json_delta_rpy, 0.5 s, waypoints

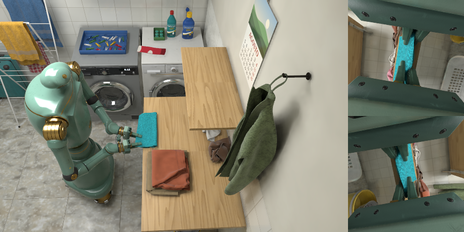R 485 -110 860, 95 26 -18, 17 4 98, 8. L 485 -46 859, 95 -25 -18, -17 5 -98, 7. Base. Camera 615 -1070 2450, 6 60 -80, 100 -6 3

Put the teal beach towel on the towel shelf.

{"right": {"position": {"x": -1.2, "y": -0.6, "z": 0.3}, "rotation": {"roll": -0.1, "pitch": -0.1, "yaw": 0.0}, "grip": 0.06}, "left": {"position": {"x": -0.4, "y": 1.9, "z": 2.6}, "grip": 0.29}, "base": {"forward": -0.1, "left": 0.0, "turn_left": 0.0}}
